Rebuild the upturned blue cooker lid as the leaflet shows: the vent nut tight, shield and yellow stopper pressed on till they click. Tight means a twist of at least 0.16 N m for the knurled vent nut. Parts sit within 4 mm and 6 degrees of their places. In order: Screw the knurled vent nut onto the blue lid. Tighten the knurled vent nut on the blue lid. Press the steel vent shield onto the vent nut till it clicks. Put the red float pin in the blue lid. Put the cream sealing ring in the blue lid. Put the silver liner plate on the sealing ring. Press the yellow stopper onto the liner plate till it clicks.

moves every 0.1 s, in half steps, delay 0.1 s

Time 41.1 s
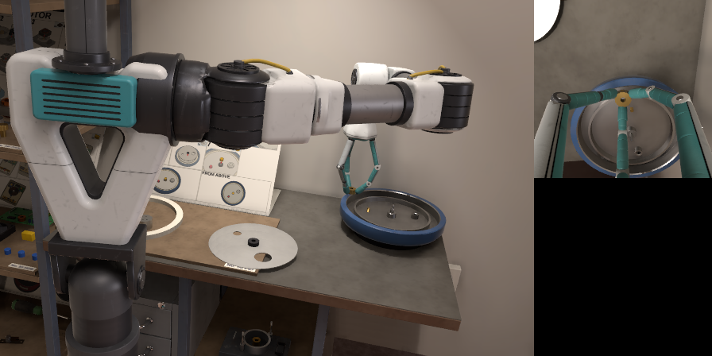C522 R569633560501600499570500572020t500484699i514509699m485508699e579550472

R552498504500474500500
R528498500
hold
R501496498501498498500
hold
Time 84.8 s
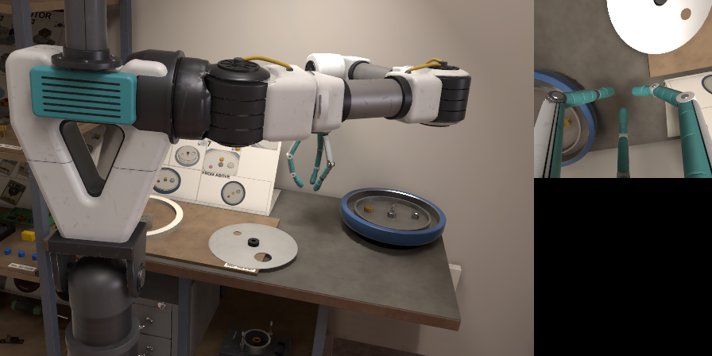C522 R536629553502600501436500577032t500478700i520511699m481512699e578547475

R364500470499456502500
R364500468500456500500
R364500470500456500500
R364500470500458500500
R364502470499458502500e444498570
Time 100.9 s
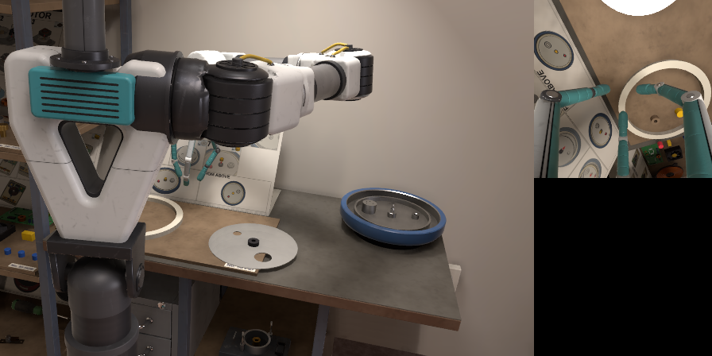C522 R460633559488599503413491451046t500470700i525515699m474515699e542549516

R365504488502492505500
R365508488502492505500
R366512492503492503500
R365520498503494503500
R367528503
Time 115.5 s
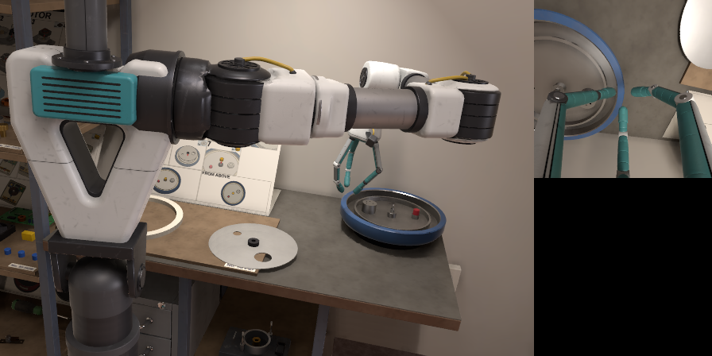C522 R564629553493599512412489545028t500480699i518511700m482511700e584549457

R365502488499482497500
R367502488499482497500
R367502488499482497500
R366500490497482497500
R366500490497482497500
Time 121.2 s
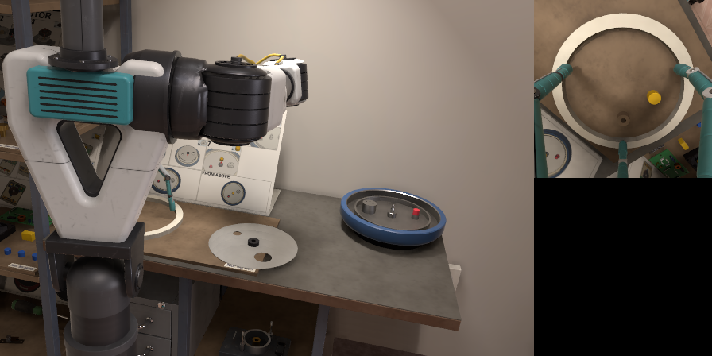C522 R428651546500600501401500484169t500410699i579545699m421545699e513558528

R496520499t500502500i498499500m501499500
R499522497t500505500i495497501m505497501
R499516497t500497499i505503498m496503498
Rm497502499
hold
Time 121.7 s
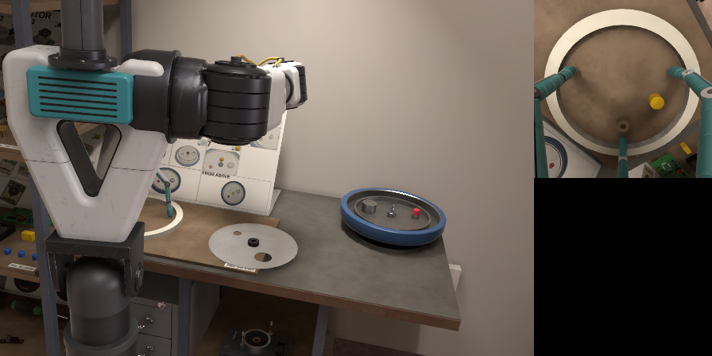C522 R428655545500600501401500484159t500413700i574543700m426543700e513560528

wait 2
Rt500494500i505503500m494503500
R498498499498498499500t500488498i510506498m490506498
Rt500489497m491505497
Ri505503498
R499498497501498498500i504503498m497502498
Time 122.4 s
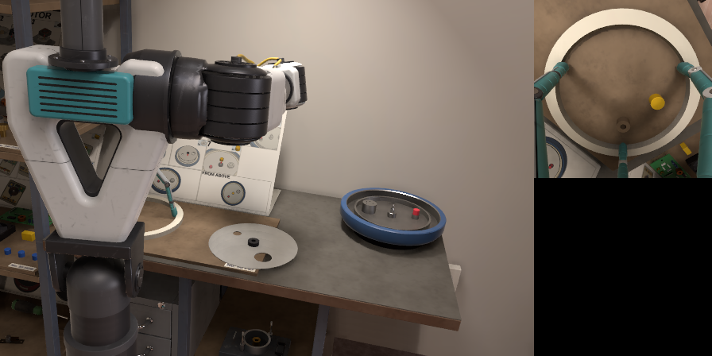C522 R428655546500600501401500483175t500403699i584548699m416549699e513560528

R499496497t500495498i505503498m496503499
R499490497i506504497m496503498
R497480497500498500500t500494497i507504497m495503498
R497464497t500493497i508505496m495504497
R499450497t500493497m494504497
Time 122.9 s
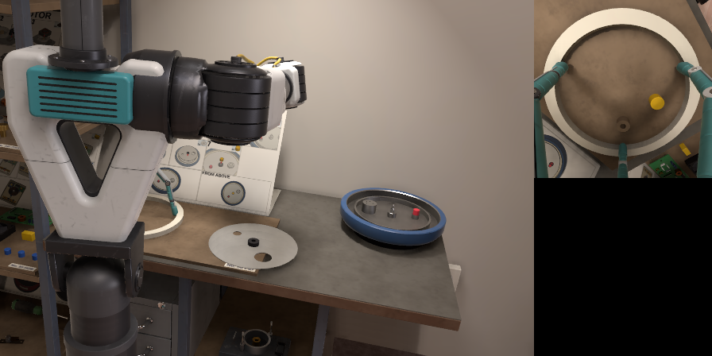C522 R428654546500600501402500482175t500402698i584548699m416548698e513560528

R499438497t500492497i509506496m493505497
R499434497i509507496
R498440499t500491497i510508496m492506497
R499452497i511508495m491506496
R498468499t500490496i512509494
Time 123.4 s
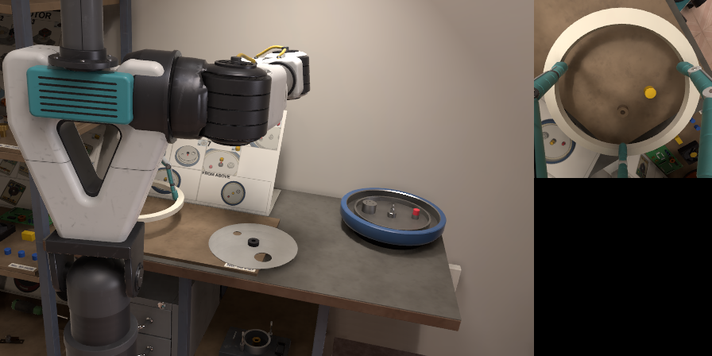C522 R428642545500600501402500482175t500402698i584547699m416548699e514554528

Rt500489496m490507495
Ri513510493
Rt500488495i514511492m489508494
hold
Rt500487494i515512491m488509493
Ri516512491m487509493
Rt500486494
Rt500485494i517513491m486510493
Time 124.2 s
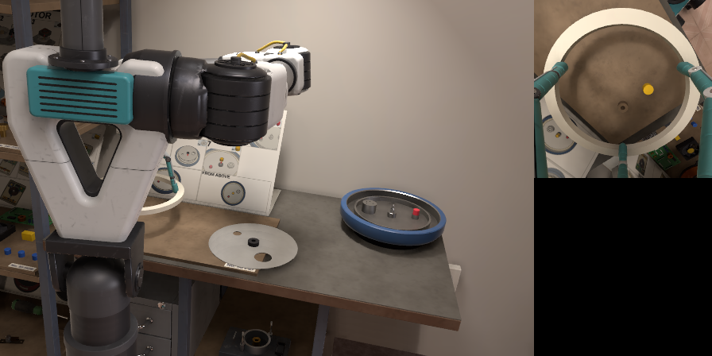C522 R428639546500600501402500482175t500402698i584548698m416548698e514552528

Rt500484493i518513490
R512496498500502500500i519514490m485510492
R534494501500504500500t500483493m485511492
R569488506502508501500i520515489m484511492
R598484509500512500500t500482492m483511491
R619482510500516500500i521516488m483512491
R627482511501516498500t500481491i522516487m482512490e607486452
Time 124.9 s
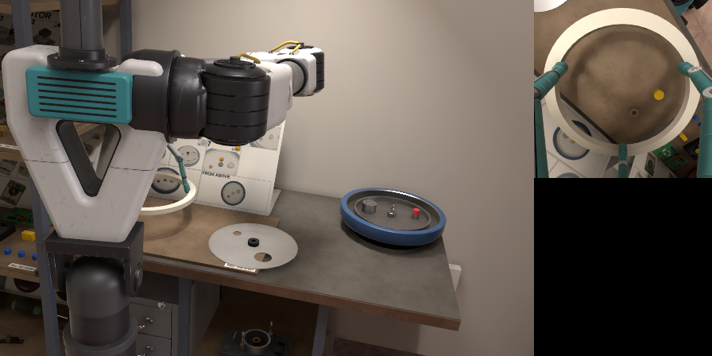C522 R438638546500600501401500486175t500402698i584548699m416549698e524551525

R629482510501516498500t500480491i523517487e608480446
R627480510501516498500i523517487m481513490
R626482507498516499500t500479490i524518485
R626480507498516499500m480513489
R627482499498516499500t500478490i525518485m480514489
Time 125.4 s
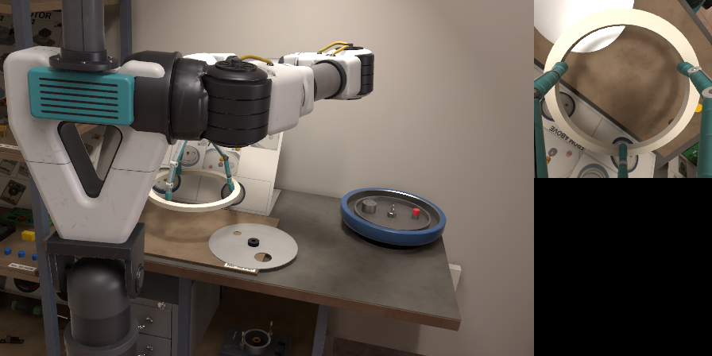C522 R464635548500600502400500497175t500402698i584548699m416549698e547548513

R628484491501516498500i526519484m479514488
R627488477501516498500i527519484
R625492466501516498500t500477490m478515488e585496400
R624496463501514498500i528520483m478515487e577498397
R624498469501514498500t500477489i529521482m477516486e568502398
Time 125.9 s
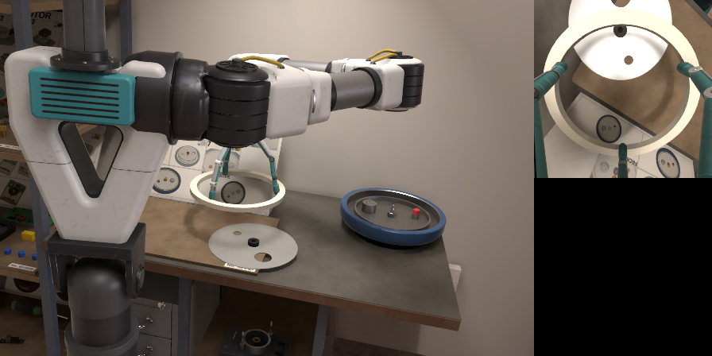C522 R492632547500600501400500509175t500402698i584548698m415549698e567547494

R625502483498516499500i530521482e556506406
R626502496498516499500i530521481m476516486e546502415
R628500508498516499500t500476489i531521481
R628500514501516498500m475516485
R626500518501516498500i531522480m474516485
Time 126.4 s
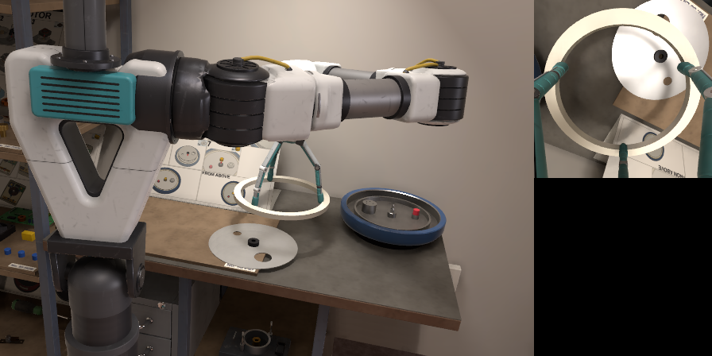C522 R523632542500600501402500522175t500403698i584548698m416549698e579547474

R626500520501516498500
R627500522501516498500i532522480m473516484
R626500524501516498500m472516484
R625500526501518498500i532522479
R624500530501518498500i533522479m471517483
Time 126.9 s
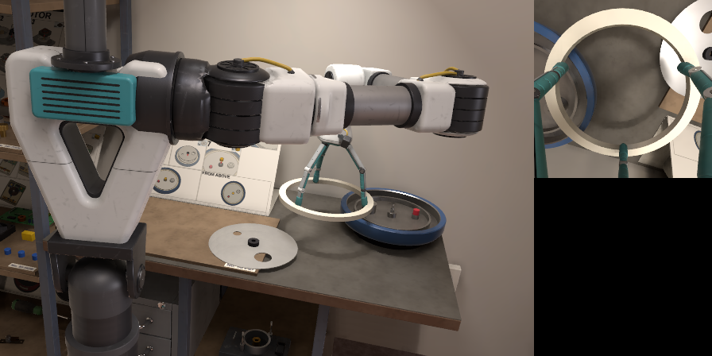C522 R552633547500600501406500533175t500403698i584549699m416550698e582549463

R625500532501516498500i534522478
R625502532501516498500m471517483e496498516
R623502531501516498500m470517482
R617500531503516499500i535523477m470518482
R599498526503512499500i536523477
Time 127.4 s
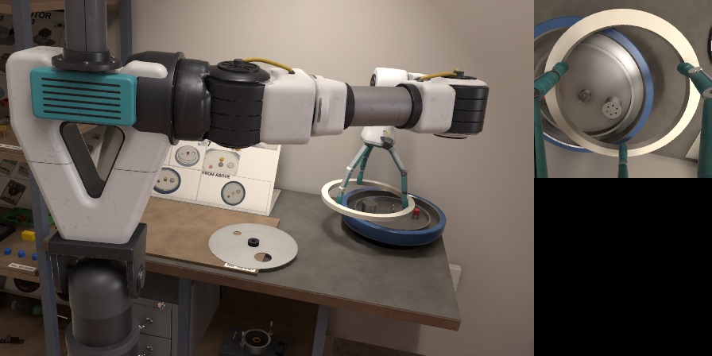C522 R579634553500600500411500545175t500403698i583549699m415549698e582549464

R576498519501510498500i536523476m469518481
R547496512i537522476
R522496504
Ri538522475m468518480
Rm468519480
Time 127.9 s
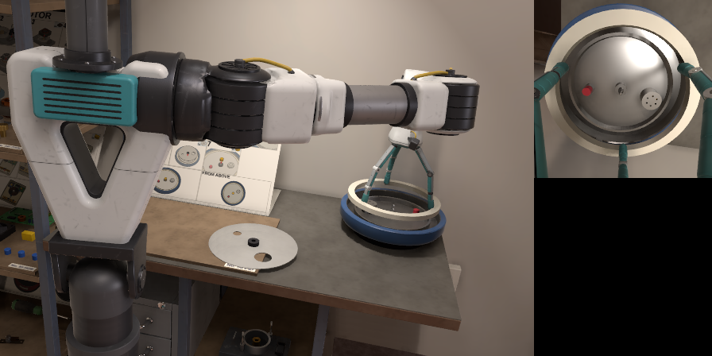C522 R596635557500600500414500551175t500403698i583549699m415549698e580549469

Rm467519480
R496496499
Ri538522476m467519479
Rm466519479
R496494499m466519478
hold
Ri538521476m465519477
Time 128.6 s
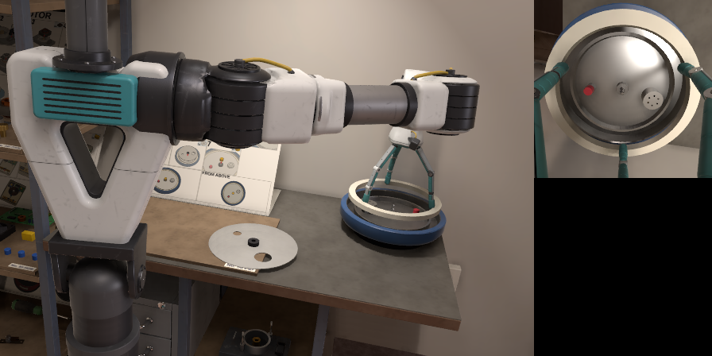C522 R596635558501600500414501551175t500403698i583549698m415550698e580549469

hold
Rm464520477
hold
hold
hold
hold
Rm463520477
Ri539520476
hold
Rm463520476
hold
hold
hold
hold
Ri539519476
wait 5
Ri540519476
Rm463519476
hold
hold
hold
hold
Rm462519476
hold
hold
hold
R498512495
R498526495i539520475
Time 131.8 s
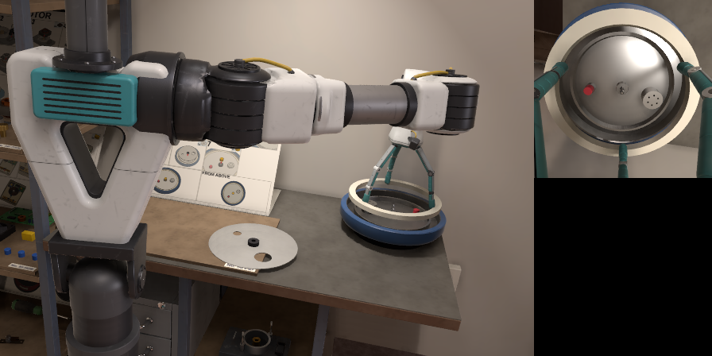C522 R596634558501600500414500551175t500403698i584548699m416549698e580549469

R500532496
R499526497
R497520497503500499500
R497516497
R497514497
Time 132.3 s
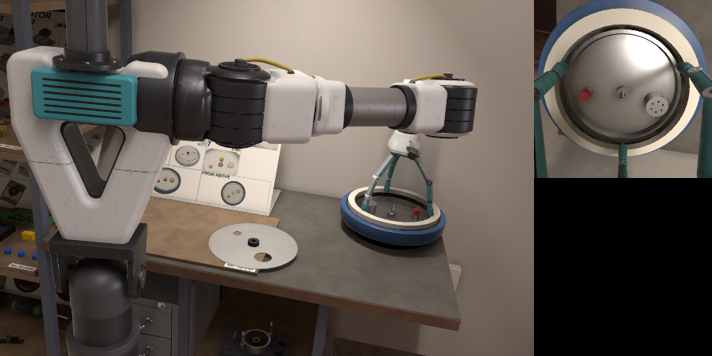C522 R596641557501600501414500551175t500402698i584548699m415549698e580551470

R497512497
R497508497
hold
hold
hold
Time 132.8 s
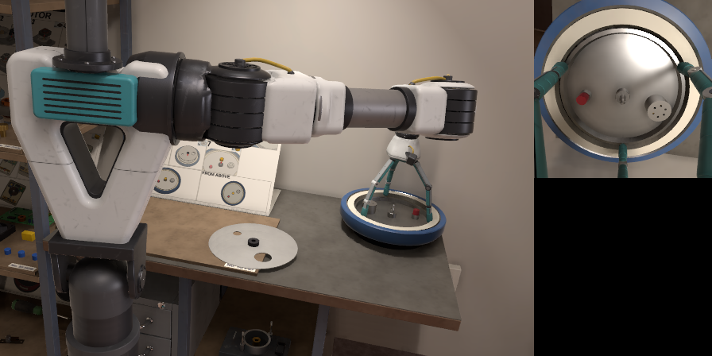C522 R596644557501600501414500551175t500402698i584548699m415549698e580552469

hold
Rm462520476
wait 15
Rm463521476
hold
hold
hold
hold
hold
hold
hold
Rm462520476
hold
Rt500491496i522511488m480510489
R496494499t500507500i499499498m503498499
R496492499t500514501i490494500m512493501
R496474499t500516502i486492502m515490503
R495450496500498500500t500516502i484491503m516490503
R480426490500492500500t500513500i487493501m513492501
R459412479500482500500t500511500i489494500m511494500
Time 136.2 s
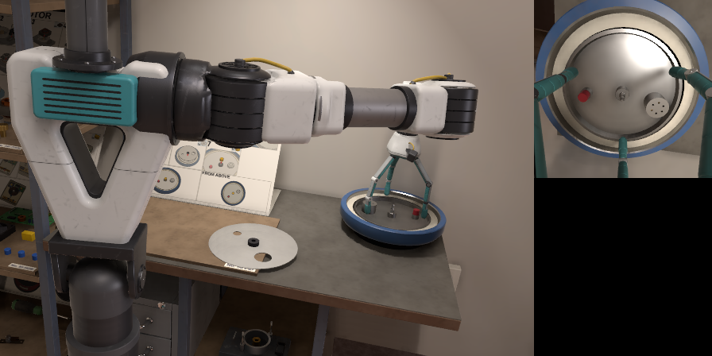C522 R596640557501600502414500551149t500420700i571541699m430540699e581551469

R432430471500470500500t500511500i490494500m510494500
R411460463498462499500t500512500i489494500m511494500
R400488458498456499500t500512500i489494500m511494500e510496470
R397498457497454501500t500511500i490494500m511494500e508496473
R397502455499452502500t500512500i490494500m511494500
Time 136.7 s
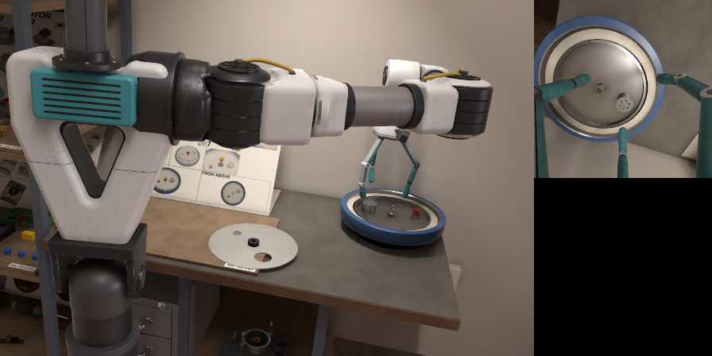C522 R582629552502600502405501531109t500440700i553531699m448530699e583548462

R397506455499452502500t500512500i490494500m511494500
R397506455499452502500t500512500i490494500m511494500
R397504457497452501500t500512500i490494500m510494500
R397504457498452499500t500512500i490494500m510494500
R398504458500452500500t500512500i490494500m510494500
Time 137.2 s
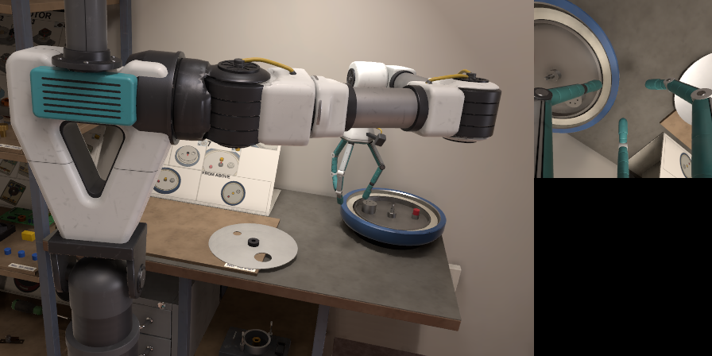C522 R562630544501600502400501499075t500456700i539523699m463522699e584548457

R399506456499452502500t500512500i490494500m510494500
R399506456499454502500t500505500i490494500m504498500
R397506457499454502500t500504500i496497500m504498500
R394506458500452500500i499500500m501499500e492498525
R394504458500452500500t500507498i496498498m507496498e490496530
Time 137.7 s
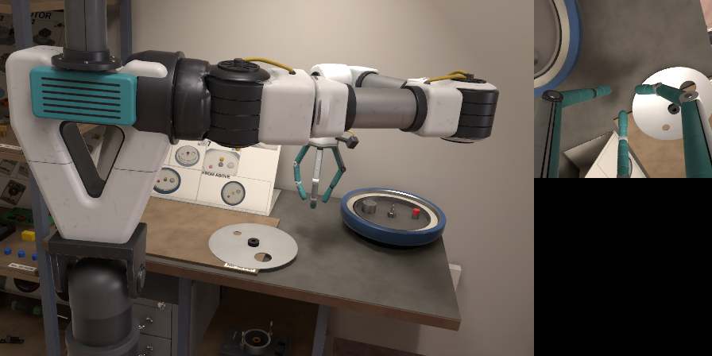C522 R537632535500600502408501460042t500473700i523513699m475514699e584549459

R397502457498452499500t500501500i499500500m501500500e490492535
R397502457497452501500t500504499i494496499m505497499
R397506457499454502500t500497501i501500501m498501501
R406528461499458502500
R421554466500464500500m498501501
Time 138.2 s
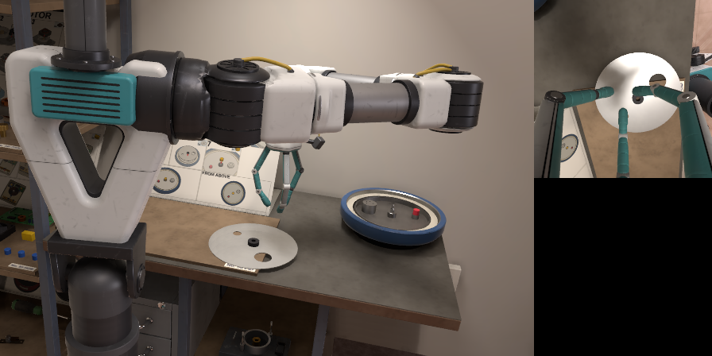C522 R515633526500600501429501430033t500477699i520511699m480511699e581548469

R447566477500476500500
R473562487
R491540494499496502500
R497520497
hold
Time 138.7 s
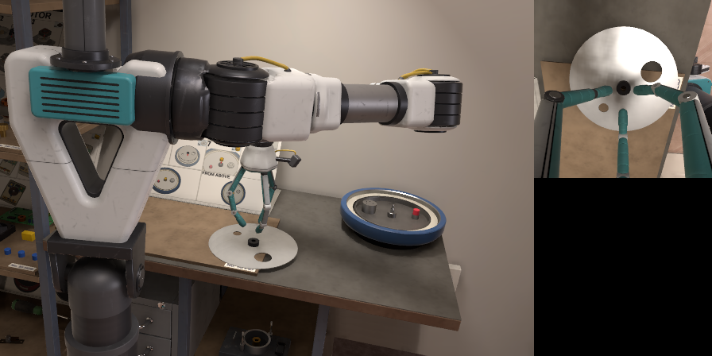C522 R504645522500600501442501419038t500475700i522512699m478513700e577552477

hold
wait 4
R500498500
hold
hold
R497498497
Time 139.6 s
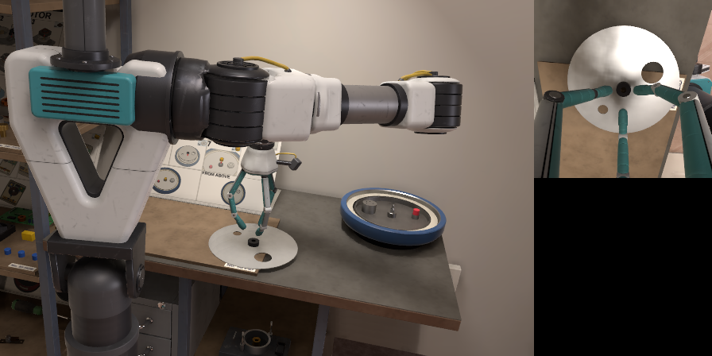C522 R504646522499600501442500419038t500475700i522512699m478513700e577552476

hold
hold
R499512497
R499526497
R498538495
R498540495
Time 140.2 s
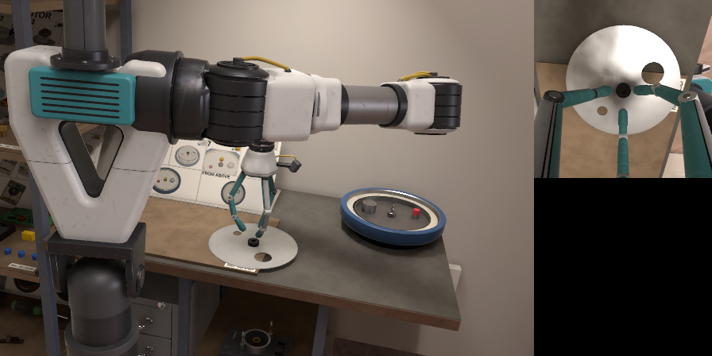C522 R504648522499600501442500419038t500475700i522512699m478513700e577553477

R497534497
R498524499
R498514499
hold
hold
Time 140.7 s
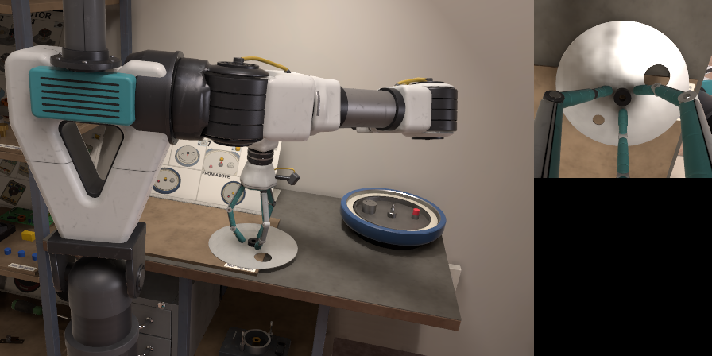C522 R504655522499600501442500419038t500475700i522512699m478513700e577555478

hold
Rt500505500i496498500m504498500
hold
Rt500505500
R499498497t500505500i496498500m504498500
R499496497t500505500i496498500m504498500
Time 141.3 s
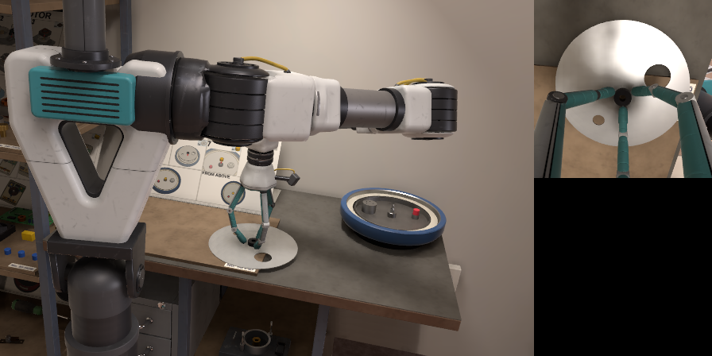C522 R504655522499600501442500419030t500479699i519511699m482511699e577556478

Rt500501500m504498500
Rt500499500i501500500m500499500
R498496499t500505498i495497498m505497498
R498494499t500511497i490494497m510494497
Rt500512497i488493496m512493496
R496486499t500510497i488492496
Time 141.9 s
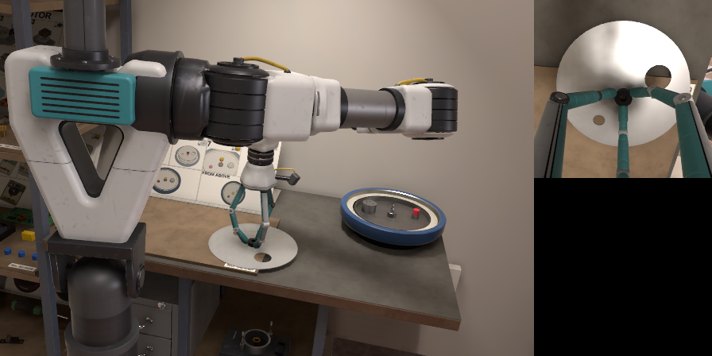C522 R504655522499600501442500419023t500483699i516510699m485509699e577555477

R497474497m512493495e506486491
R497454497i487491495e506478490
R497434497
R497424497t500510497i486491495m512492495
R498428499
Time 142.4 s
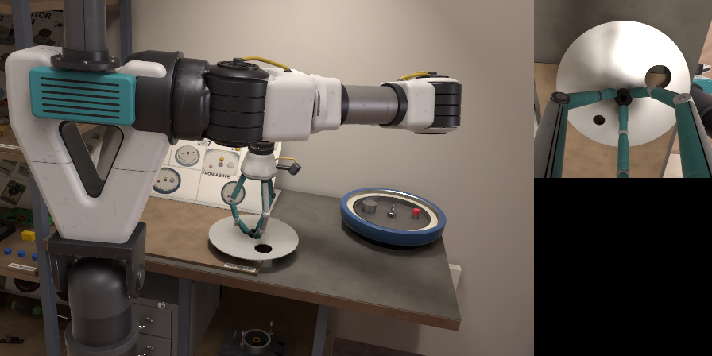C522 R504647522499600501442500419022t500483699i516510699m486509699e577552477

R498446499
R499468497
hold
hold
R496496499
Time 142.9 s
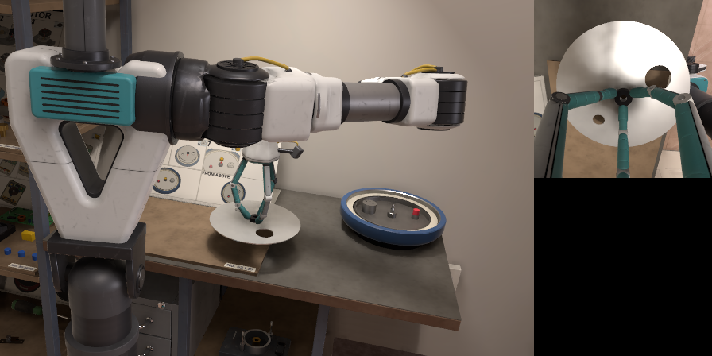C522 R504639522499600501442500419022t500483699i516510699m486508699e578550475

hold
R504494501501504498500
R517492507501512498500
R532488513500524500500
R546486518500536500500m513493496
R557482520500544500500
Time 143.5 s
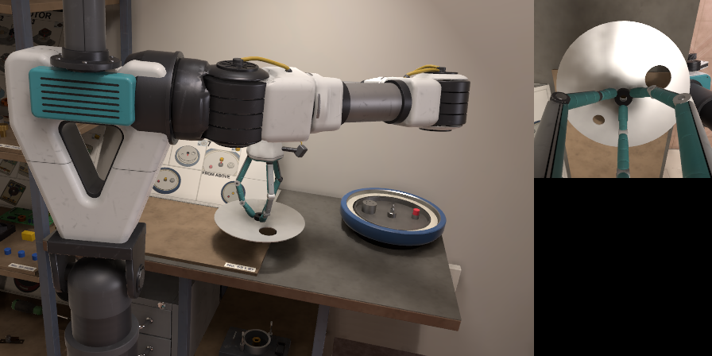C522 R507638523500600501437501423022t500483699i516510699m486508699e579549473

R561480524500546500500
R563480525500546500500
R563480525501546498500
R563480525501548498500
R566480524503548499500
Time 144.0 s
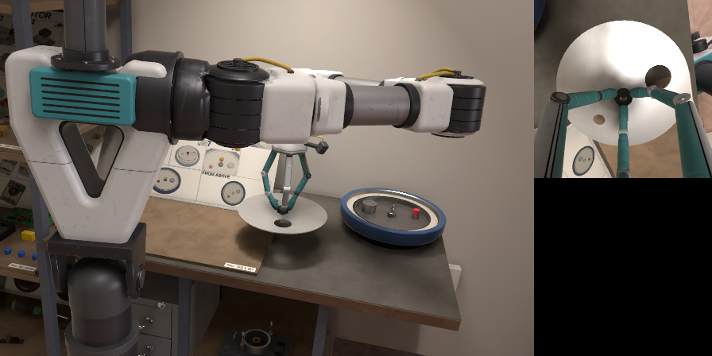C522 R520635528500600501415500448022t500483699i516510699m486509699e582549465

R566482524503548499500
R566484524501548498500
R563488525500548500500
R563492525500548500500
R563494525500546500500
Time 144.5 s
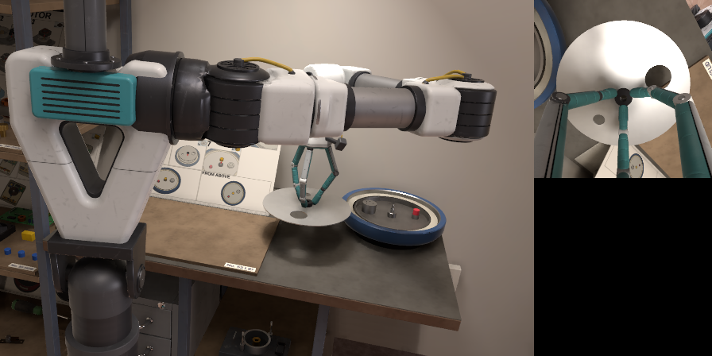C522 R535632534500600501402501482022t500483699i516510699m486509699e584549460

R563496525501546498500e504494489
R563498525501546498500
R563498525503548499500
R563498525502548501500
R563498525500548500500
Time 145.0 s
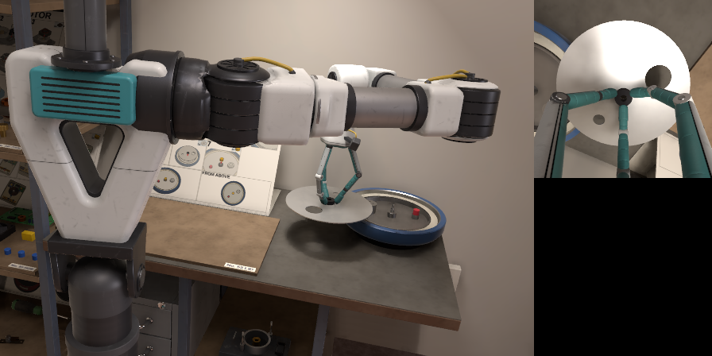C522 R551632540501600501402500521022t500483699i516510699m486509699e584548457

R563498525500548500500
R561498526501548498500
R561498524501548498500
R561498524501546498500
R563498525500546500500
